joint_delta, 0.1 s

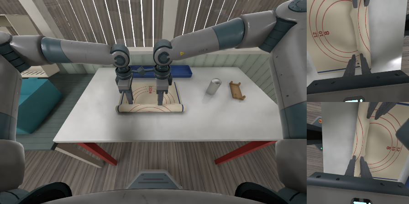R joints 110 21 -106 114 -76 75 -1, 501 -35 914, 0 0 -100, 100 1 0, 18. L joints 103 34 -102 116 97 -81 -9, 530 131 891, 0 0 -100, -100 -2 0, 18. Torso joints 609. Base. Head 0 49. Camera 134 1 1332, 66 0 -75, 0 -100 0

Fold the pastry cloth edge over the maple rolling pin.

R499496502497500499502500
